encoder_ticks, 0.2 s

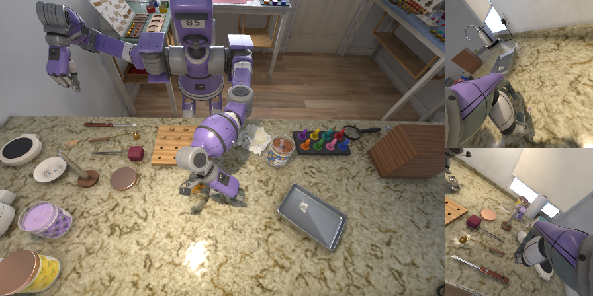R joints 117 114 -39 122 105 -92 21, 300 -433 208, 0 0 -100, 99 -12 0, 0, tips 13 42 124, 17 51 125, 6 45 63, -10 43 56. L joints 128 -2 -92 37 60 -106 108, 676 93 37, 0 0 -100, -27 -96 0, 20, tips 17 -23 106, 17 -71 108, 6 -44 74, -10 -40 66. Torso joints 332. Base. Camera 926 45 694, -57 6 -82, 5 100 4
3381,3343,1610,3432,3247,999,2286,0,13,42,124,17,51,125,6,45,63,-10,43,56,3509,2030,996,2474,2736,840,3272,20,17,-23,106,17,-71,108,6,-44,74,-10,-40,66,332,0,0,2048

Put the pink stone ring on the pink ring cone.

3380,3342,1610,3432,3247,999,2286,0,16,56,120,19,38,121,7,44,63,-10,43,56,3494,2038,995,2489,2730,848,3285,20,17,-24,106,16,-71,107,6,-44,74,-10,-40,66,332,0,0,2048
